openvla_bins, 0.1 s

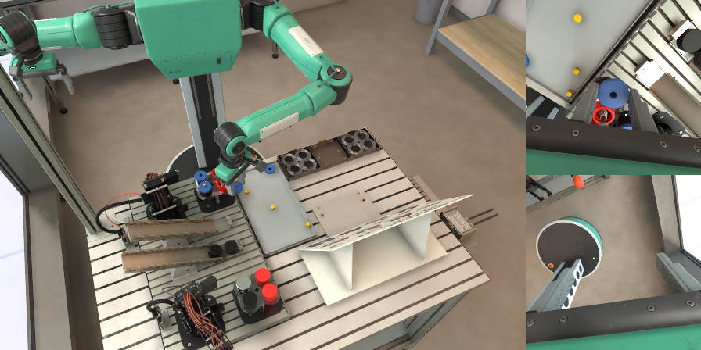R -633 -247 1173, 0 61 79, -98 17 -13, 110. L -81 34 1206, 2 62 78, -61 63 -49, 40. Base. Camera 1926, -1 -62 -78

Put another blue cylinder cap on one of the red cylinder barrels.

128 128 128 128 128 128 255 118 121 134 129 122 122 65 128 128 128
